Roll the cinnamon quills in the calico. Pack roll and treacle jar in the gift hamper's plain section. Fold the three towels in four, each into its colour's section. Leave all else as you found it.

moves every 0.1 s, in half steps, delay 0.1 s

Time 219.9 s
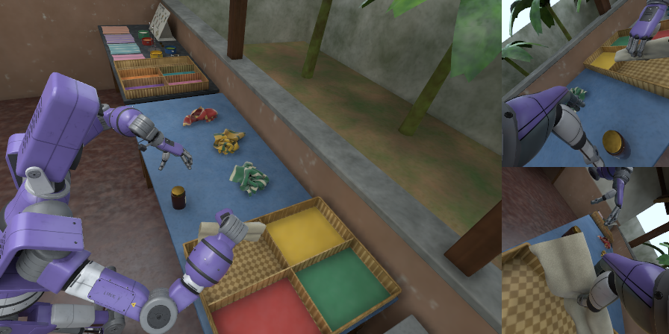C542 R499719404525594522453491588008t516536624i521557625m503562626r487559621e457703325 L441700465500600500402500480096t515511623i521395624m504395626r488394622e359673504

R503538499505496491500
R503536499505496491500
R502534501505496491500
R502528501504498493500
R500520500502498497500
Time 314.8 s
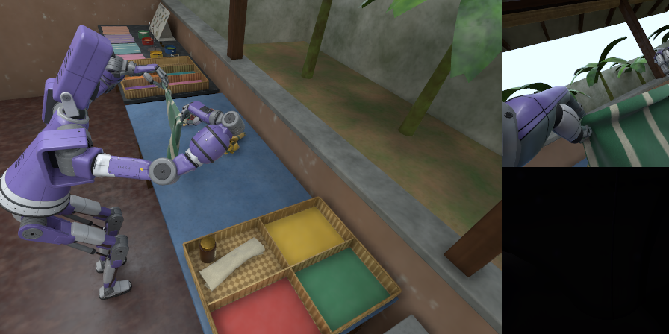C542 R450652481441572536439431538000t515543622i520556625m504556624r487552622e442670426 L415652550567574493426564478000t514460624i521448626m504449624r488453622e326678596

hold
hold
hold
hold
hold
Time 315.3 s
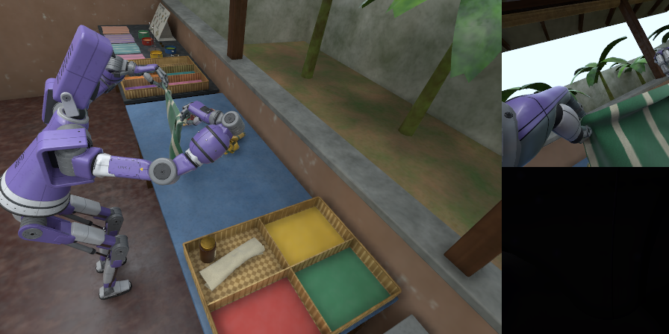C542 R450652481441572536439431538000t515543622i520556625m504556624r487552622e442670426 L415652550567574493426564478000t514460624i521448626m504449624r488453622e326678596

hold
hold
hold
hold
hold
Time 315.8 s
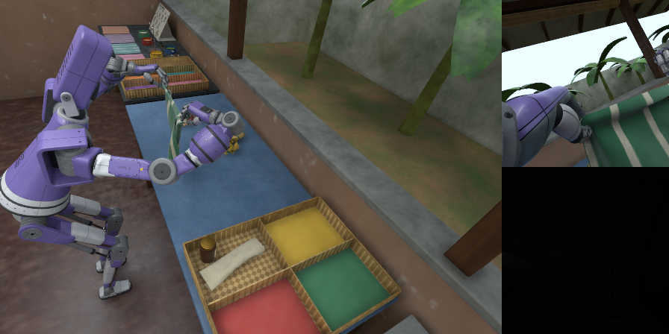C542 R450652481441572536439431538000t515543622i520556625m504556624r487552622e442670426 L415652550567574493426564478000t514460624i521448626m504449624r488453622e326678596

hold
hold
hold
hold
hold
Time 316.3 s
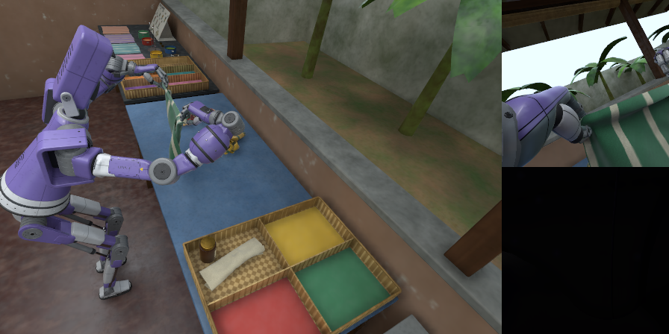C542 R450652481441572536439431538000t515543622i520556625m504556624r487552622e442670426 L415652550567574493426564478000t514460624i521448626m504449624r488453622e326678596

hold
hold
hold
hold
hold
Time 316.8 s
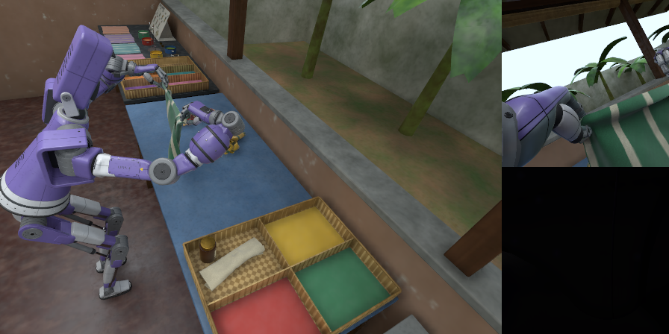C542 R450652481441572536439431538000t515543622i520556625m504556624r487552622e442670426 L415652550567574493426564478000t514460624i521448626m504449624r488453622e326678596

hold
hold
hold
hold
hold
hold
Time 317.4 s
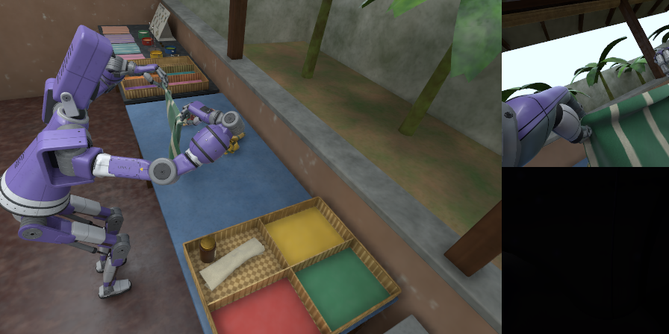C542 R450652481441572536439431538000t515543622i520556625m504556624r487552622e442670426 L415652550567574493426564478000t514460624i521448626m504449624r488453622e326678596

hold
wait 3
B504495500
B511488500
B519480500
B524473501
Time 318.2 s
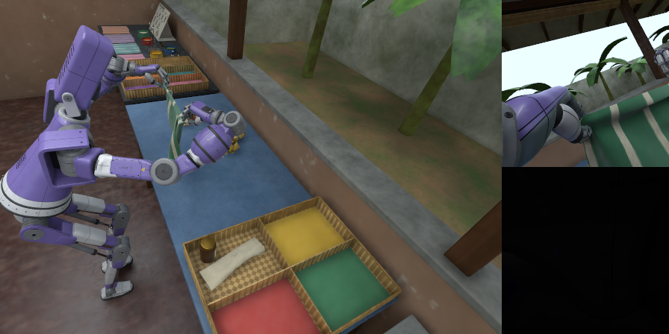C542 R455652479441572536439431538000t515543622i520556625m504556624r487552622e447670424 L420652548567574493427564478000t514460624i521448626m504449624r488453622e332678594

B528469501
B529469501
B527471500
B522476500
B516483500
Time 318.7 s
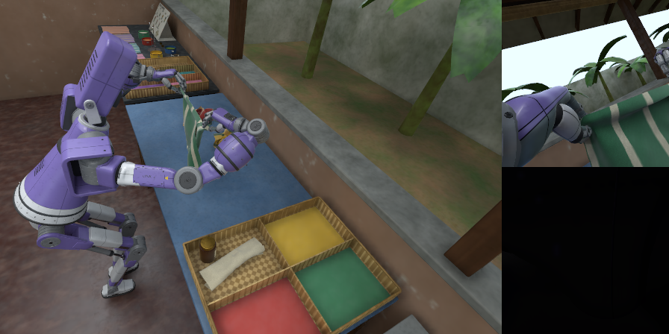C542 R474652472441572536439431538000t515543622i520556625m504556624r487552622e464670418 L439652542567574493426564478000t514460624i521448626m504449624r488453622e348678587

R496498500 B508491500
hold
hold
hold
hold
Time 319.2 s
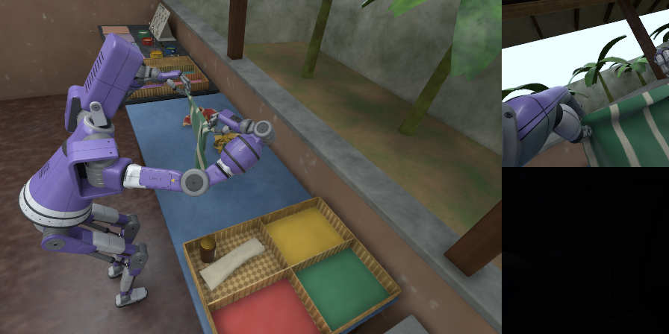C542 R478652471441572536439431538000t515543622i520556625m504556624r487552622e470671416 L442652540567574493427564478000t514460624i521448626m504449624r488453622e354678585

hold
hold
hold
hold
hold
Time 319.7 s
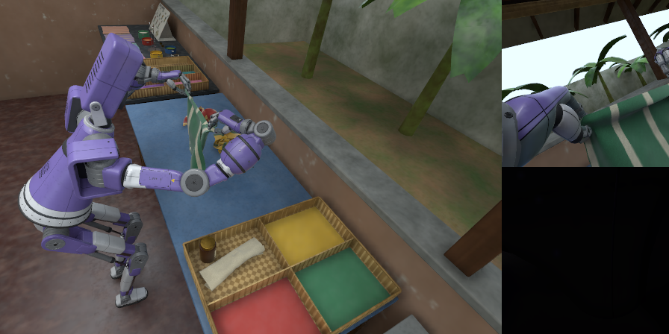C542 R478652471441572536439431538000t515543622i520556625m504556624r487552622e470671416 L443652540567574493426564478000t514460624i521448626m504449624r488453622e354678585

R500500500
hold
L500500500
R498500496 L505500499500502500500
R492500490 L513500498500504500500
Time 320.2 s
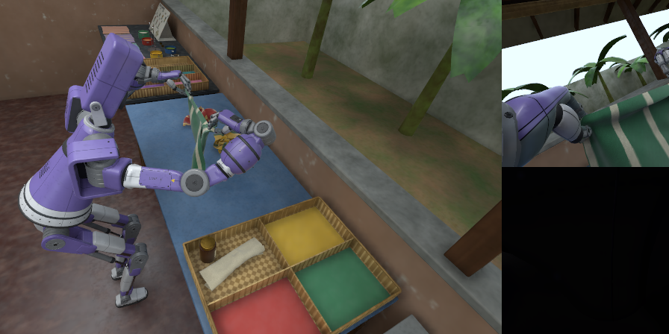C542 R478652471441572536439431538000t515543622i520556625m504556624r487552622e470671416 L443652540567574493426564478000t514460624i521448626m504449624r488453622e354678585

R486500485498498499500 L520500498503508499500
R480500479 L524500498503512499500
R475500476501496498500 L532502498503516499500
R470500473501496498500 L540502495503518499500
R468500472498494499500 L545500494503520499500
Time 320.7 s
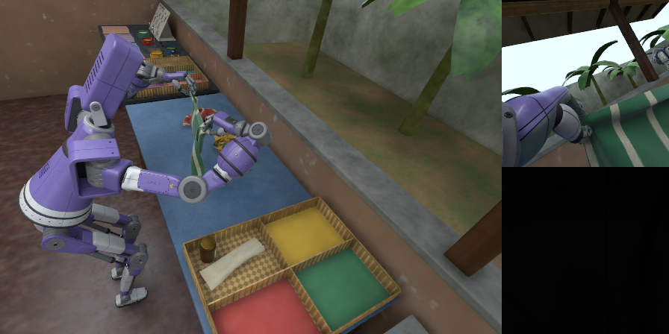C542 R472652465441573534437432536000t515543622i520556625m504556624r487552622e469674408 L451653539566574487424565488000t514460624i521448626m504449624r488453622e359680584

R466500471498496499500 L546500492504520498500
R466500471498496499500 L546500492505520499500
R465502473500494500500e491508464 L543500490505520499500
R467500476501494498500 L542500488503520499500
R470500480 L538500487503518499500
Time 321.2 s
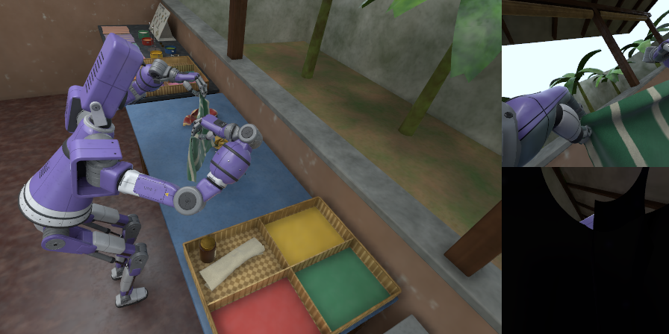C542 R464653458441574531434433534000t515543622i520556625m504556624r487552622e467677401 L461653536563575478424565504000t514460624i521448626m504449624r488453622e367682582

R471500483498496499500 L536500486503516499500
R473500487i500493497 L536500486504514498500
R471500490498496499500 L537500485504516498500
R471500490 L536500482503516499500
R472502493500496500500 L536500482503516499500
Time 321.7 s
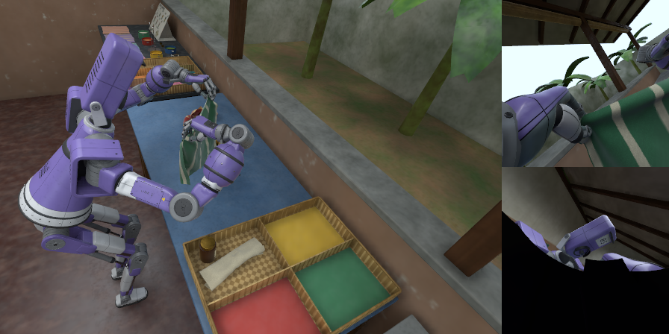C542 R456653454441575529432434533000t514543622i521556625m504556624r487552622e465679395 L471653532560575471426565518000t514460624i521448626m504449624r488453622e376683579

R472502493500496500500 L535502479503514499500
R473500495500496500500 L536502477503514499500
R473500495499496497500 L536500475503516499500
R474500497 L534500474503516499500
R474500497498498499500 L532500473503516499500
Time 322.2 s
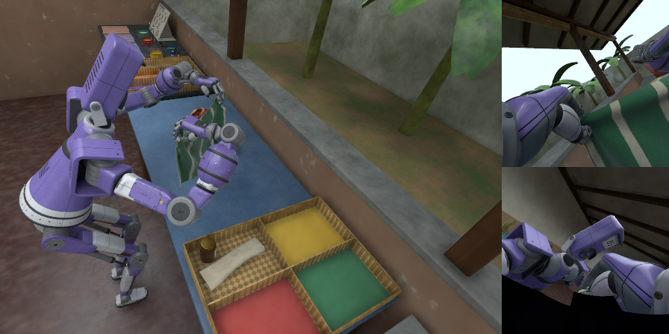C542 R448653453441576527430435531000t514543622i521556625m504556624r487552622e463680392 L481653525555576465430565530000t514460624i521448626m504449624r488453622e387682575

R476500498500496500500 L532500470504516498500
R478500499500496500500 L530500469504516498500
R478500501500496500500 L531500467503516499500
R477500503499496497500 L532498461503518499500
R478500506499496497500 L532500456504518500500
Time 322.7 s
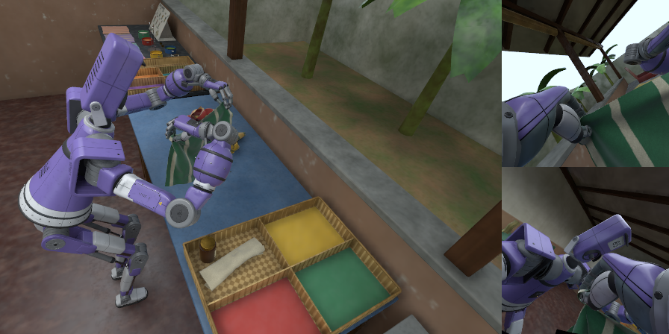C542 R442653453441577524429436529000t514543622i521556625m504556624r487552622e463681391 L489653516550576459436564542000t514460624i521448626m504449624r488453622e397681568

R476500509498496499500 L533502455504518500500
R477502512500496500500 L534500453504520498500
R477502512501496498500 L534500450504520498500
R480500511499496497500 L533500452504520498500
R480500511498496499500 L530500457503518499500
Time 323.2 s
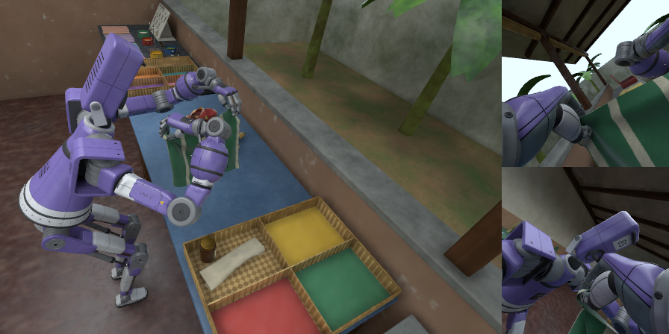C542 R436653455442578522426438527000t514543622i521556625m504556624r487552622e464681393 L497653503542578453446563555000t514460624i521448626m504449624r488453622e409677557

R481500512500496500500 L527500462503514499500
R483502509 L522500466503512499500
R490500506500498500500 L516500477503508499500
R493500505 L511500485
L506500494500502500500i499510496
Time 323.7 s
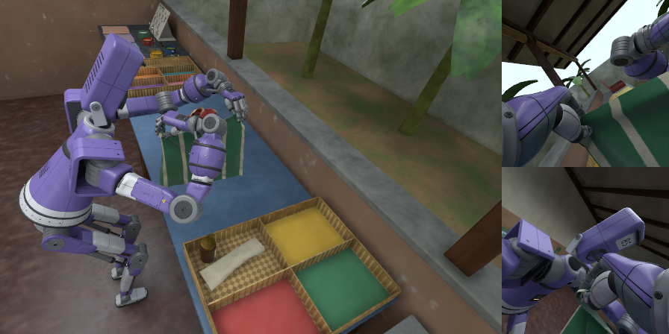C542 R432653458442579520425438525000t514543622i521556625m504556624r487552622e465681396 L503653494537579450453562563000t515460624i521447626m504449624r488453622e417672546

hold
hold
hold
hold
hold
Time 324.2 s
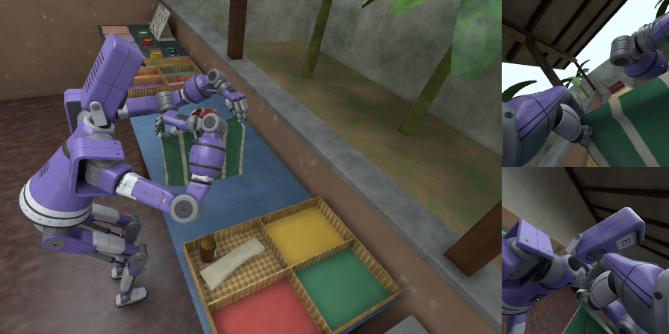C542 R432653458442579520425438525000t514543622i521556625m504556624r487552622e465681396 L503653494536579450453562563000t515460624i521447626m504449624r488453622e417672545

hold
hold
hold
hold
hold
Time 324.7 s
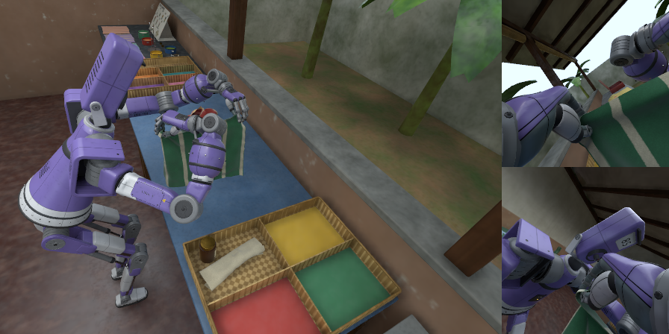C542 R432653458441579520425438525000t514543622i521556625m504556624r487552622e465681396 L503653494536579450453562563000t515460624i521447626m504449624r488453622e417672545

hold
hold
hold
hold
hold
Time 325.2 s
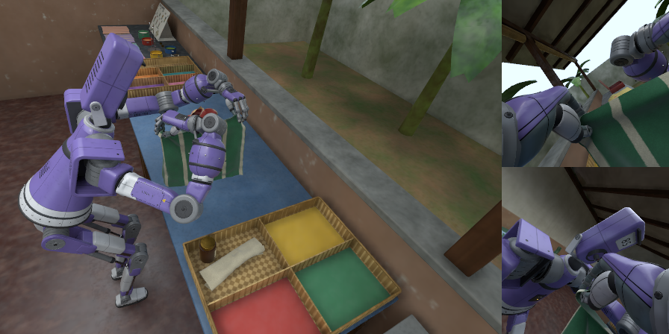C542 R432653458441579520425438525000t514543622i521556625m504556624r487552622e465681396 L503653494536579450453562563000t515460624i521447626m504449624r488453622e417672545

hold
hold
hold
hold
hold
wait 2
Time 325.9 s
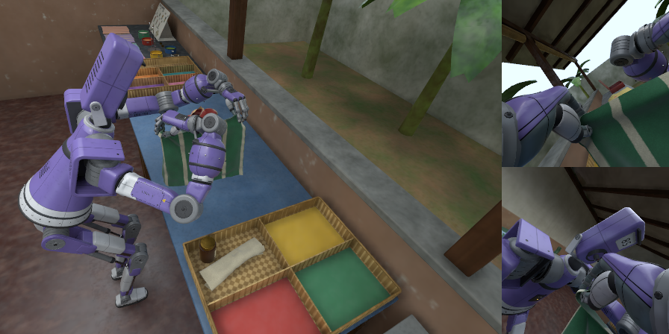C542 R432653458441579520425438525000t514543622i521556625m504556624r487552622e465681396 L503653494536579450453562563000t515460624i521447626m504449624r488453622e417672545

hold
hold
hold
hold
hold
hold
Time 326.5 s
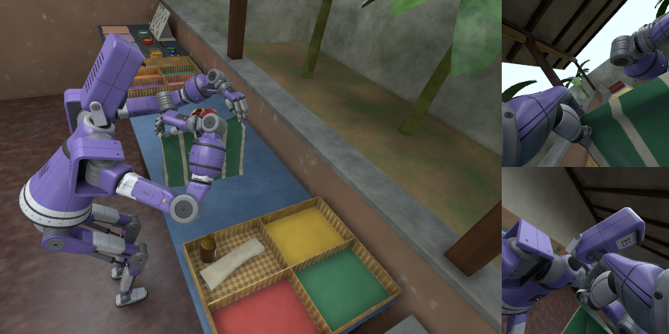C542 R432653458441579520425438525000t514543622i521556625m504556624r487552622e465681396 L503653494536579450453562563000t515460624i521447626m504449624r488453622e417672545

hold
hold
hold
hold
R497508498499498497500 L500506500502500501500
R497516498499494495500 L500512500e496500507
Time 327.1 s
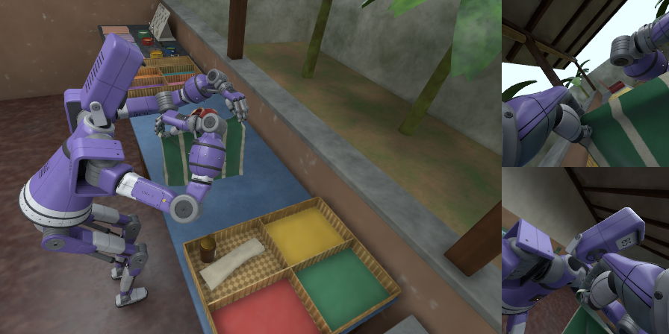C542 R432654458442579520425438525000t514543622i521556625m504556624r487552622e465681396 L503654494536579450453562563000t515460624i521447626m504449624r488453622e417672545

R495526497497488489500 L499522497503498502500
R493536496496484486500 L498530499505496503500
R491546495496482484500 L498542496507496504500
R491554495495480481500 L496546495508498507500
R491556495496478479500 L496548495508498507500
